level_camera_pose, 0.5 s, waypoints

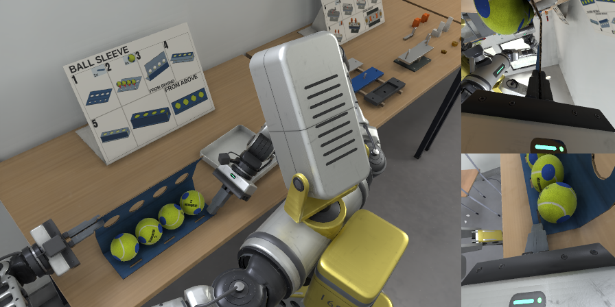R 4 881 677, -57 66 -49, -65 -1 76, 0. L -247 757 534, 77 -12 63, -60 -48 64, 2. Base. Camera 899, 4 70 71, 100 -6 0
R501720419443566451435499576000 L438689384577488563440452564002 B500500500

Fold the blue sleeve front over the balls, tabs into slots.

R501721419443567452435500576004 L442690379578488561446437556000
